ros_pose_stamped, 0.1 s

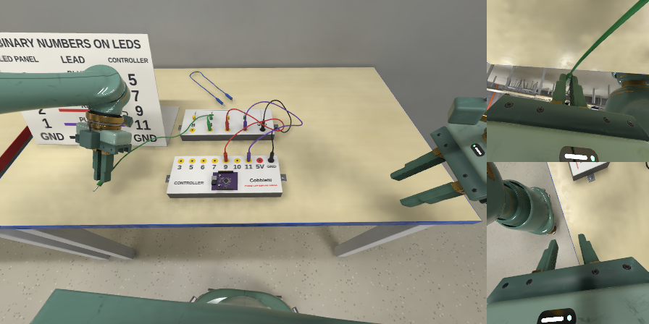R 367 -262 183, 0 35 -94, 100 0 0, 40. L 399 371 73, -67 17 -73, -24 -97 0, 9. Base. Head 5 56. Camera 193 6 485, 56 5 -83, 9 -100 0
right_pose: {position: {x: 0.3668, y: -0.2616, z: 0.1834}, orientation: {x: -0.697, y: -0.695, z: -0.125, w: 0.125}}
right_gripper: {position: 0.0401}
left_pose: {position: {x: 0.3986, y: 0.3712, z: 0.0733}, orientation: {x: -0.923, y: 0.114, z: 0.366, w: 0.044}}
left_gripper: {position: 0.0092}
base: {forward: 0.0000, left: 0.0000, turn_left: 0.000}
head: {pan: 0.086, tilt: 0.977}

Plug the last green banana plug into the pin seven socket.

right_pose: {position: {x: 0.3665, y: -0.2614, z: 0.1836}, orientation: {x: -0.697, y: -0.695, z: -0.125, w: 0.125}}
left_pose: {position: {x: 0.4024, y: 0.3584, z: 0.1064}, orientation: {x: -0.936, y: 0.138, z: 0.322, w: 0.040}}
left_gripper: {position: 0.0002}
base: {forward: 0.0000, left: -0.0001, turn_left: 0.000}
